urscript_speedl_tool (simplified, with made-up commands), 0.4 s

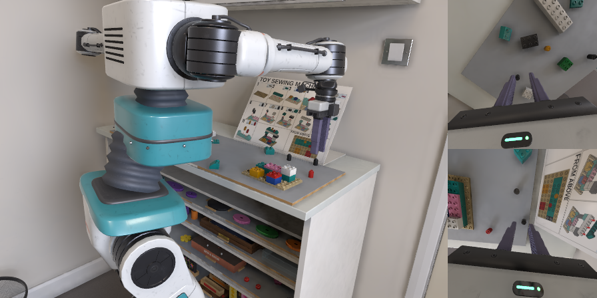R 333 326 1067, -1 100 -1, 71 1 70, 34. L -247 318 1427, 0 100 -1, 16 -1 -99, 38. Base. Camera 395, 1 30 95, 100 -5 0

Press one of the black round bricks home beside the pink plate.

right: speedl(in_tool([0.022, 0.006, 0.083, 0.00, 0.00, 0.00]), a=5)
right: rq_move(186)
left: speedl(in_tool([-0.029, -0.040, 0.063, 0.00, 0.00, -0.03]), a=5)
left: rq_move(180)
set_base([0.000, 0.000, 0.000])
